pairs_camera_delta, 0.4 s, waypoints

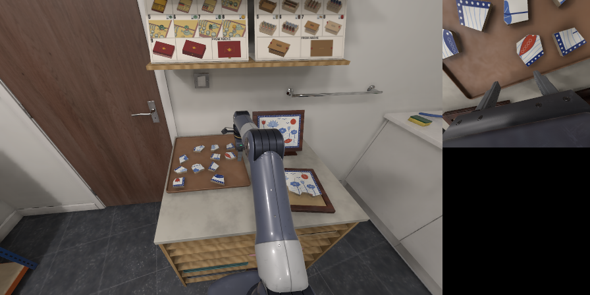R 98 36 907, 1 77 63, -1 -63 77, 74. Base. Camera 1492, 0 -77 -63

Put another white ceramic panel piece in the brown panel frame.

position x=-49 y=-11 z=+43 rotation rx=+0.1 ry=-4.3 rz=-3.2 | base forward=+0 left=+0 turn_left=+0.0
